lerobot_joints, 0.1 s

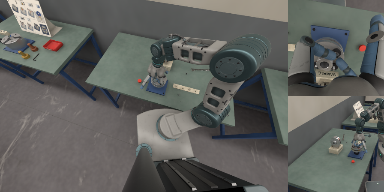R joints 78 -114 14 109 0 57 6, 383 48 107, 0 0 -100, 86 50 0, 6, tips 0 -12 128, 112 0 148, 0 12 127, -113 0 147. Torso joints 585. Base. Camera 0 158 684, 42 -4 -91, -9 -100 0
{"j1.pos": 78.1, "j2.pos": -113.9, "j3.pos": 13.7, "j4.pos": 109.0, "j5.pos": -0.4, "j6.pos": 57.5, "j7.pos": 6.0, "grip.pos": 3, "thumb_x.pos": 0.0, "thumb_y.pos": -12.2, "thumb_z.pos": 127.7, "index_x.pos": 111.5, "index_y.pos": 0.0, "index_z.pos": 148.2, "middle_x.pos": 0.0, "middle_y.pos": 12.3, "middle_z.pos": 126.8, "ring_x.pos": -112.6, "ring_y.pos": 0.0, "ring_z.pos": 147.3, "t1.pos": 584.6, "forward.pos": 0.0, "left.pos": 0.0, "turn_left.pos": 0.0}

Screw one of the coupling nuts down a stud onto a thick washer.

{"j1.pos": 75.1, "j2.pos": -111.6, "j3.pos": 13.1, "j4.pos": 111.8, "j5.pos": -0.3, "j6.pos": 55.3, "j7.pos": -18.5, "grip.pos": 4, "thumb_x.pos": 0.0, "thumb_y.pos": -12.7, "thumb_z.pos": 127.8, "index_x.pos": 121.5, "index_y.pos": 0.0, "index_z.pos": 140.2, "middle_x.pos": 0.0, "middle_y.pos": 13.2, "middle_z.pos": 127.2, "ring_x.pos": -121.6, "ring_y.pos": 0.0, "ring_z.pos": 140.3, "t1.pos": 584.6, "forward.pos": 0.2, "left.pos": 0.0, "turn_left.pos": 0.0}
